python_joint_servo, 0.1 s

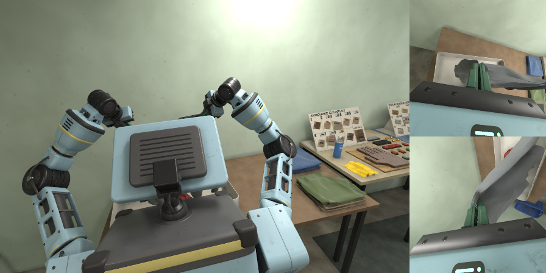R joints 131 35 -53 84 87 -92 -48, 548 -173 629, 64 44 -63, -70 0 -71, 4. L joints 141 31 -66 83 81 -99 -127, 547 168 628, 70 -14 -70, -5 -99 14, 3. Torso joints 461. Base. Camera -330 -42 906, 91 -13 -40, -18 -98 -9
right.servo_j([2.290, 0.615, -0.927, 1.461, 1.521, -1.604, -0.842])
right.gripper.move(0.004)
left.servo_j([2.460, 0.539, -1.155, 1.448, 1.417, -1.720, -2.224])
left.gripper.move(0.003)
torso.move(0.461)
base.move(0.000, 0.000, 0.000)

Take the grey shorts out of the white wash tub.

right.servo_j([2.287, 0.621, -0.925, 1.466, 1.519, -1.603, -0.841])
right.gripper.move(0.006)
left.servo_j([2.461, 0.538, -1.157, 1.448, 1.415, -1.723, -2.226])
left.gripper.move(0.000)
base.move(0.000, -0.029, 0.002)
